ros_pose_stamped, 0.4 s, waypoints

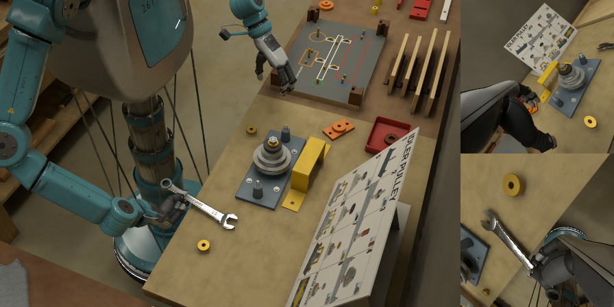R 269 -254 876, 19 98 -7, 5 -8 -100, 0, tips 17 40 123, 24 54 126, 6 52 125. L 381 90 1013, 0 0 -100, -94 34 0, 72, tips 15 -3 124, 24 -90 125, 6 -90 125. Base. Camera 728 -898 1899, -30 60 -74, 92 40 -4
right_pose: {position: {x: 0.2693, y: -0.2544, z: 0.8763}, orientation: {x: -0.730, y: 0.046, z: -0.087, w: 0.677}}
right_gripper: {position: 0.0000}
right_thumb: {thumb_x: 0.0168, thumb_y: 0.0399, thumb_z: 0.1228}
right_index: {index_x: 0.0240, index_y: 0.0540, index_z: 0.1257}
right_middle: {middle_x: 0.0064, middle_y: 0.0523, middle_z: 0.1249}
left_pose: {position: {x: 0.3808, y: 0.0905, z: 1.0132}, orientation: {x: 0.574, y: -0.819, z: 0.000, w: 0.003}}
left_gripper: {position: 0.0722}
left_thumb: {thumb_x: 0.0151, thumb_y: -0.0032, thumb_z: 0.1243}
left_index: {index_x: 0.0240, index_y: -0.0905, index_z: 0.1255}
left_middle: {middle_x: 0.0059, middle_y: -0.0904, middle_z: 0.1252}
base: {forward: 0.0000, left: 0.0000, turn_left: 0.000}

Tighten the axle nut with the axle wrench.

right_pose: {position: {x: 0.2663, y: -0.2554, z: 0.9132}, orientation: {x: -0.748, y: 0.028, z: -0.107, w: 0.654}}
right_thumb: {thumb_x: 0.0243, thumb_y: 0.0867, thumb_z: 0.0872}
right_index: {index_x: 0.0160, index_y: 0.0230, index_z: 0.1067}
right_middle: {middle_x: 0.0033, middle_y: 0.0259, middle_z: 0.1059}
left_pose: {position: {x: 0.3809, y: 0.0908, z: 1.0134}, orientation: {x: 0.574, y: -0.819, z: 0.000, w: 0.003}}
left_gripper: {position: 0.0721}
left_index: {index_x: 0.0237, index_y: -0.0910, index_z: 0.1251}
left_middle: {middle_x: 0.0059, middle_y: -0.0902, middle_z: 0.1252}
base: {forward: 0.0002, left: -0.0003, turn_left: -0.001}
